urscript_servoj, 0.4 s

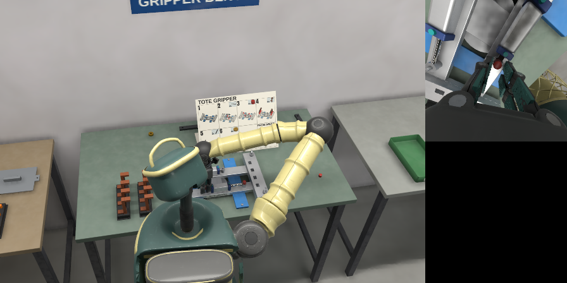R joints 120 43 66 136 104 73 157, 487 -92 72, 0 -1 -100, -94 -35 0, 24. Torso joints 540. Base. Camera -804 13 1568, 73 -8 -68, -9 -100 2
servoj([2.0989, 0.7418, 1.1474, 2.3806, 1.8079, 1.2747, 2.7324])
rq_move(201)
set_torso([0.540])
set_base([0.000, 0.000, 0.0000])

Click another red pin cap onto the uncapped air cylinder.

servoj([2.1576, 0.8785, 1.1301, 2.3832, 1.8449, 1.3401, 2.6029])
set_base([0.000, 0.000, -0.0003])
